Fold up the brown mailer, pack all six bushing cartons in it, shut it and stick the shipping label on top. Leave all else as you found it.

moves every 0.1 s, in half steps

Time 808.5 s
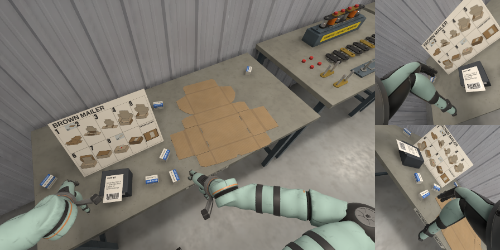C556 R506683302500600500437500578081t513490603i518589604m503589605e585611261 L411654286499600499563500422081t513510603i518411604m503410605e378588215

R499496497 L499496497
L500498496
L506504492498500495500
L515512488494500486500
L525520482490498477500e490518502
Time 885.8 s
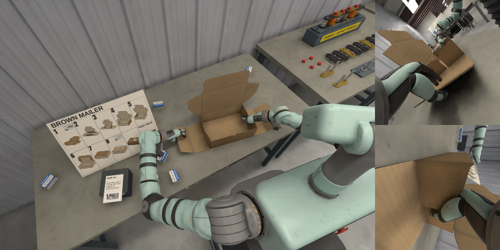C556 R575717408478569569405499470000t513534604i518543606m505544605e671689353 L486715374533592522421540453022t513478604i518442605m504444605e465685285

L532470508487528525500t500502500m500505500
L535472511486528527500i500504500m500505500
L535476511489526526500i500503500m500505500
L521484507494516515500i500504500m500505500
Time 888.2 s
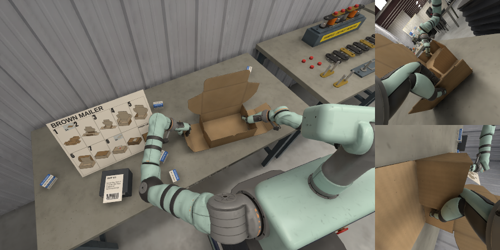C556 R575717408478569569405499470000t513533604i518543606m503544605e671689353 L493709376516599506406517472000t512473604i516462603m502462605e463676297

L512478504496500507500
L516474504497500510500
L521470504497500510500
L522468505497500510500
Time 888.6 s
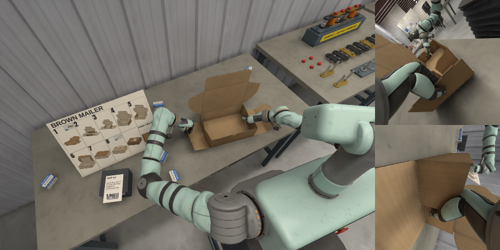C556 R575717408478569569405499470000t513533604i518543606m503544605e671689353 L497703377509600503405509471000t512473604i516462604m502462605e462672300

L527468505498500512500
L532466508497500514500
L537464510494498515500
L545466514494500515500
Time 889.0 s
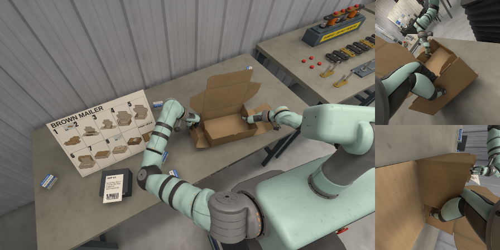C556 R575717408477569569405499470000t513533604i518543606m503543605e671689353 L504697379497600500404497471000t512472604i516462604m502462605e462667305

L550470517496500516500
L550476517496500516500
L550480517494500515500
L554486517494500515500
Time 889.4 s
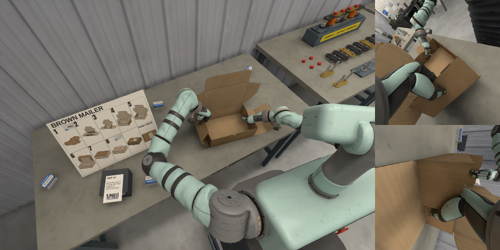C556 R575717408478569569405499470000t513533604i518543606m503544605e671689353 L514692383485599496405484472000t512472604i516462604m502462605e466661315

Rt503528485m501495498 L556492518496500516500e538488549
L555496515496500516500
L550500512497500514500t501482493m502509495
L532500508
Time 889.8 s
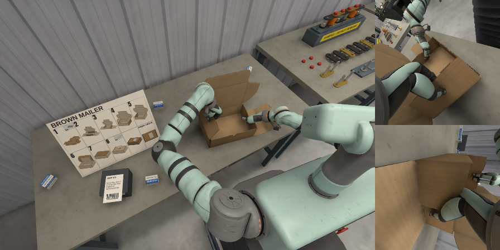C556 R575717408478569569405499470000t513534604i518543606m503544605e671689353 L525692386473596493408472472000t512472604i516461604m503461605e474657325

hold
hold
L498498499500500500500
hold
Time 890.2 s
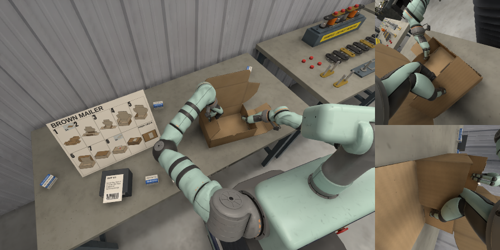C556 R575717408478569569405499470000t513534604i518543606m503544605e671689353 L525692386473596493408472472000t512472604i516461604m504461606e475657326

L499496497502500496500t501487496i500507497m500507496
L483486493504500484500t500496499i500503499m500503499
L462476487508498472500t500501500i500499500m500499500
L435478478510496467500t500501500m500499500
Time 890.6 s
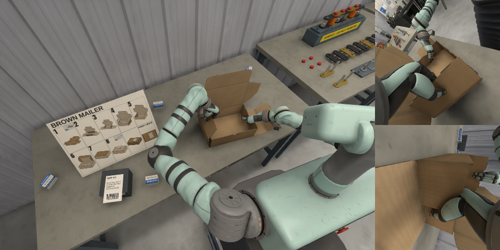C556 R575717408478569569405499470000t513534604i518543606m503544605e671689353 L520689384487599497405487471001t512473604i516460604m504460606e470659321

L414484471511492465500t500501500i500498500m500498500
L403488465513488466500t500502500i500497500m500498500
L401492465513488466500t500505500i500492500m501492499e462534413
L406496465513488466500t500511500i500485501m500486500
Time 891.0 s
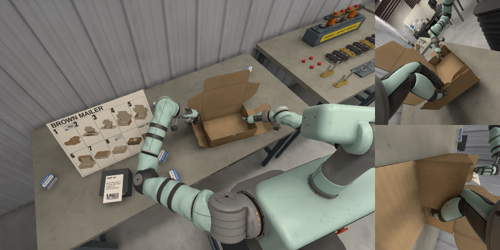C556 R575717408478569569405499470000t513534604i518543606m503544605e671689353 L499687377514599507408515463009t512477604i516455604m505456606e459666302

L411504467512488468500t501515500i501481501m500476501
L428520474513488471500t501513500i501482501m499484500
L448536482513490471500t501507500i501488500m499488499
L480552490511496474500t500501500
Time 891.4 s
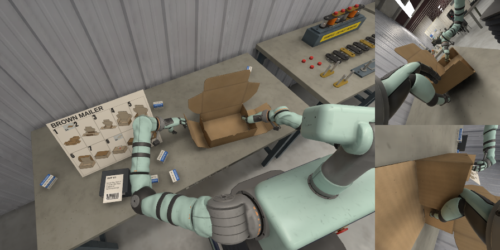C556 R575717408478569569405499470000t513534604i518543606m503544605e671689353 L486691373533593518417538459040t513490604i517437605m504437606e458674287

L511560497510500480500t500498500
L533550506507504486500
L546530515505506491500
L554500521504510493500
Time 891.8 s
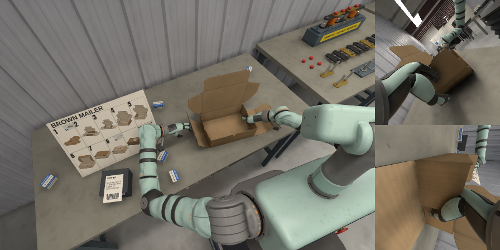C556 R575717408478569569405499470000t513534604i518543606m503544605e671689353 L493702375545586522422551464041t513488604i517435605m504434605e464683288

L560476524504512493500
L568474526503514495500
L573482524502514496500
L569496523501512498500
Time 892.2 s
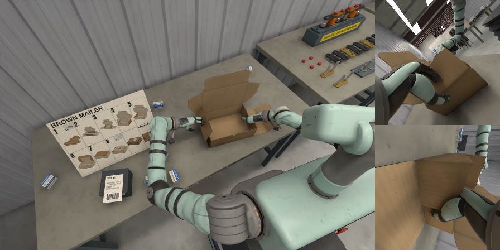C556 R575717408478569569405499470000t513534604i518543606m503544605e671689353 L508698381551584519420554473040t513488604i517435605m504434605e468684296

L562508519500508500500
L551518515500504500500
L536524512
L523524508499500506500
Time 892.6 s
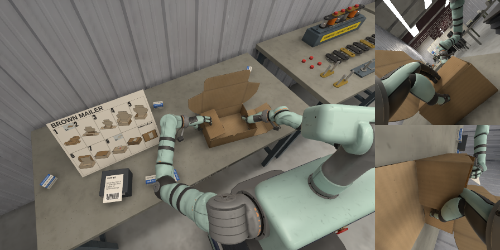C556 R575717408478569569405499470000t513534604i518543606m503544605e671689353 L518702384551584517419554476040t513488604i517434605m504435605e474686302

L514524503496500512500
L511522501494500520500m500498501
L508520502492500523500
L504510502494500515500
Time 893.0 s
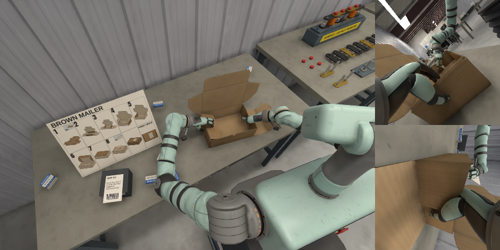C556 R575717408478569569405499470000t513534604i518543606m503544605e671689353 L519707384541590513413543474042t513488604i517434605m504433605e474685304

hold
L501500498m500501500
hold
Li501501501m499502500
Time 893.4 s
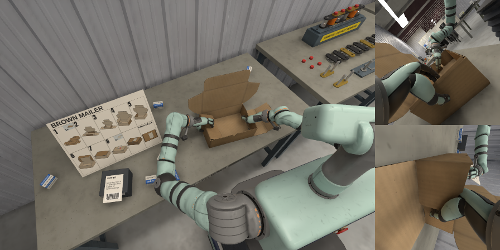C556 R575717408478569569405499470000t513534604i518543606m503544605e671689353 L519707384538591513412541474042t513488604i517434605m504433605e474685304

L502504501500500504500t500495501i501500501m500501500
L503518506495502518500t500495500
L505526507491502527500t500495500
L504524505492502529500i499503499m500502499
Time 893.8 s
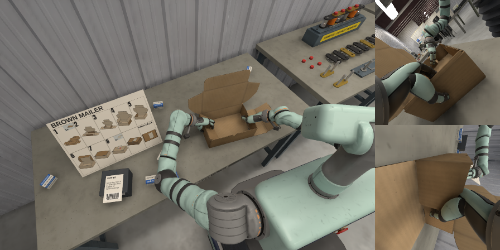C556 R575717408478569569405499470000t513534604i518543606m503544605e671689353 L520712386525596508407527473039t513484605i518433606m504433605e474683307

L504518502492500529500t500494499i499506499m500503499
L501516498494500524500t500493499i499506499m500504499
L499512497495500518500t500493499i500506500m500504500
L496508495497500510500t500492499i500506499
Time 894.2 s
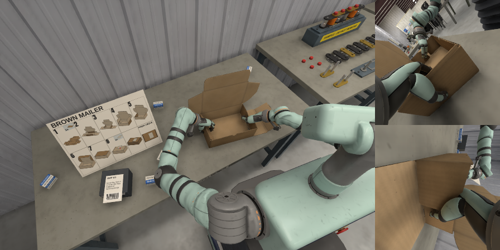C556 R575717408478569569405499470000t513534604i518543606m503544605e671689353 L519715385510599504404511473030t513480604i517437605m504437605e474680310

L493504496500500504500t500492499i500507499m500504500
L493504496499500502500t501492498i500508498m500505499
L491504495t501492498i500509498m500506499
L491502495t501492498i500511498m500506499
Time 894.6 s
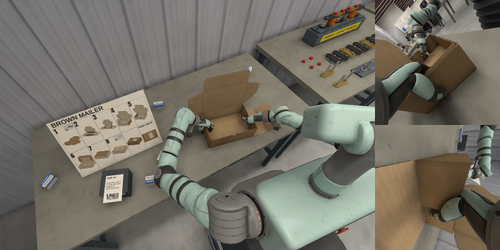C556 R575717408478569569405499470000t513534604i518543606m503544605e671689353 L518716385508600503404509473024t513475603i518439605m503438605e474680310

L493502496t501493498m500507498
Lt500493498i500512498
Lt500492498
Lt500492498i500512497m500506498
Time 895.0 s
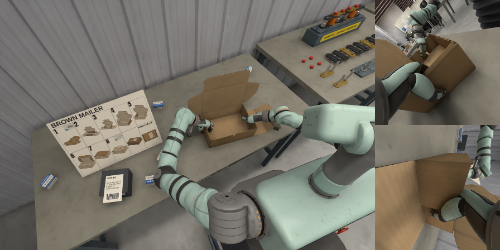C556 R575717408478569569405499470000t513534604i518543606m503544605e671689353 L518716385508600503404509473020t513472603i518441605m503440604e474680310

Lt501489497i499513496m500508498
Lt501489497i499514496
Lt501488496i499515496m500508498
Lt501487496m500509498
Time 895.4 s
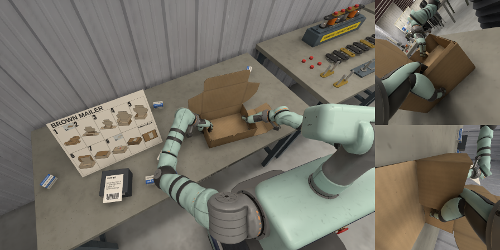C556 R575717408478569569405499470000t513534604i518543606m503544605e671689353 L518717385508600503404508473017t513471603i517442605m503442604e474680309

L496494498t501486495i500515496m501509497
L496492498t501484495i500516495m501509497
L498490499t502483494i500517495m501510497
hold
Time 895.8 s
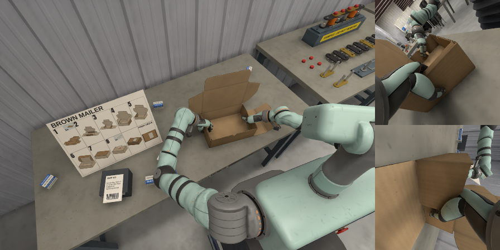C556 R575717408478569569405499470000t513534604i518543606m503544605e671689353 L518716385508600503404508472014t513470603i519444605m504443605e473680310

L500496500t502481493i499518494m500511496
L501498498t502480492i498519493m500511495
L501498498t502478491i498519493m500512495
Lt502477490i498519493
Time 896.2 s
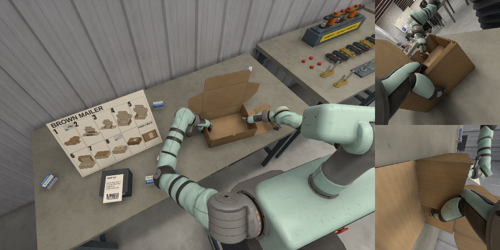C556 R575717408478569569405499470000t513534604i518543606m503544605e671689353 L518716385508600503404508472012t513470603i518446605m504445604e473680310

hold
Lt502475488i499519492m500511495
L502500501t502477490i500517493m500510496
L503506499t502484494i500513495m500508497
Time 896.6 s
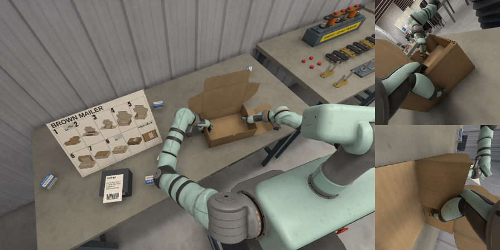C556 R575717408478569569405499470000t513534604i518543606m503544605e671689353 L517716385508600503404508472011t513470603i518447605m504446604e474680310

L505512498t501489496i500510497m500506498
L504516500t501492498i499507498m500504498
L503522499t500493498i499505498
L504524497t500494498i499502499m500501499
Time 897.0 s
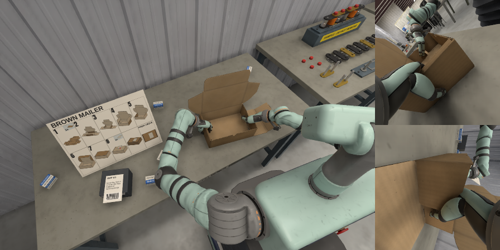C556 R575717408478569569405499470000t513534604i518543606m503544605e670689353 L518719385508600503404509472012t512472604i518448604m504448603e475681310

L502522496t501494499
L502518496t501495499i500501500m500500501
L500518496
L499518497t501493498m500499501
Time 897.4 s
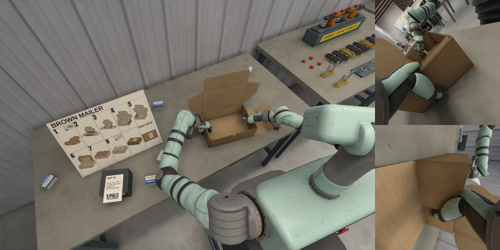C556 R575717408478569569405499470000t513534604i518543606m503544605e670689353 L518720385508600504404509472014t512474604i518447604m504447604e475682309

hold
Lt501494498
hold
hold
L499520497t501494499
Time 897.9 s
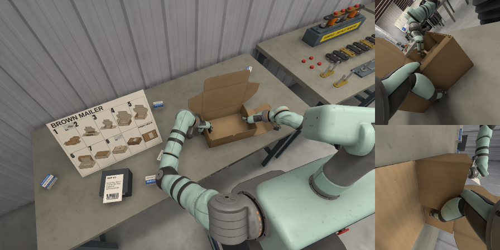C556 R575717408478569569405499470000t513534604i518543606m503544605e670689353 L518720385508600503404509472015t512474604i518447605m504446604e475682310

L499522497
L499526497
L499528497
L497528496
